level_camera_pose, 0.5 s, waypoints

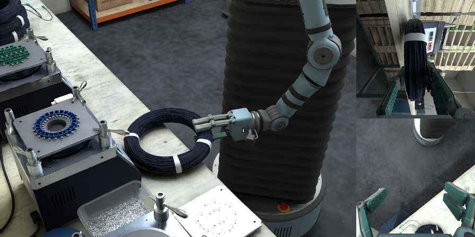R -141 567 1628, 0 100 0, -20 0 -98, 120. L 53 819 951, -97 3 -22, -3 -100 0, 39. Camera 852, -1 63 78, 100 1 0
R465642657500600500480500402120 L513705488403503478497400500039

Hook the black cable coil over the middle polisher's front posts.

L505658487408493462507400503029
